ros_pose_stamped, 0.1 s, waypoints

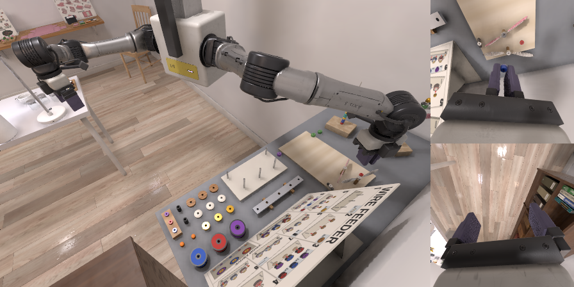R 559 -81 1087, 0 0 -100, 0 100 0, 94. L 149 815 947, 0 1 -100, -70 71 1, 12. Base. Camera 693 727 1450, -50 -48 -72, -61 79 -10
right_pose: {position: {x: 0.5593, y: -0.0813, z: 1.0871}, orientation: {x: 0.000, y: -1.000, z: 0.000, w: 0.000}}
right_gripper: {position: 0.0940}
left_pose: {position: {x: 0.1491, y: 0.8151, z: 0.9474}, orientation: {x: -0.379, y: 0.925, z: 0.003, w: 0.001}}
left_gripper: {position: 0.0117}
base: {forward: 0.0000, left: 0.0000, turn_left: 0.000}

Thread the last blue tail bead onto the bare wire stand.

right_pose: {position: {x: 0.5592, y: -0.0813, z: 1.0871}, orientation: {x: 0.000, y: -1.000, z: 0.000, w: 0.000}}
left_pose: {position: {x: 0.0675, y: 0.7898, z: 0.9974}, orientation: {x: -0.450, y: 0.893, z: 0.001, w: -0.001}}
left_gripper: {position: 0.0085}
base: {forward: 0.0004, left: 0.0001, turn_left: 0.001}
